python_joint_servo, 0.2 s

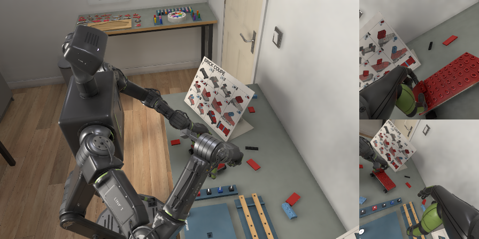R joints 55 60 -25 114 85 -90 2, 444 -268 325, 0 1 -100, 77 64 0, 84, tips 15 -3 124, 24 96 126, 6 97 126, -10 40 66, -22 39 59. L joints 35 25 -62 113 4 -100 83, 444 88 54, 4 -3 -100, -93 -37 -3, 16, tips 18 -26 107, 18 -67 108, 6 -45 63, -10 -43 56, -22 -41 51. Torso joints 465. Base. Camera 260 -811 1061, 7 73 -68, 99 -14 -5
right.servo_j([0.962, 1.045, -0.428, 1.983, 1.485, -1.577, 0.043])
right.gripper.move(0.084)
right.move_thumb(0.015, -0.003, 0.124)
right.move_index(0.024, 0.096, 0.126)
right.move_middle(0.006, 0.097, 0.126)
right.move_ring(-0.010, 0.040, 0.066)
right.move_little(-0.022, 0.039, 0.059)
left.servo_j([0.606, 0.428, -1.088, 1.972, 0.068, -1.744, 1.450])
left.gripper.move(0.016)
left.move_thumb(0.018, -0.026, 0.107)
left.move_index(0.018, -0.067, 0.108)
left.move_middle(0.006, -0.045, 0.063)
left.move_ring(-0.010, -0.043, 0.056)
left.move_little(-0.022, -0.041, 0.051)
torso.move(0.465)
base.move(0.000, 0.000, 0.000)

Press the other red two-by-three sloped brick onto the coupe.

right.gripper.move(0.085)
right.move_index(0.024, 0.097, 0.126)
right.move_middle(0.006, 0.096, 0.126)
right.move_little(-0.021, 0.039, 0.059)
left.servo_j([0.605, 0.424, -1.091, 1.966, 0.064, -1.741, 1.452])
left.gripper.move(0.001)
left.move_thumb(0.018, -0.035, 0.103)
left.move_index(0.018, -0.058, 0.105)
left.move_little(-0.021, -0.041, 0.052)
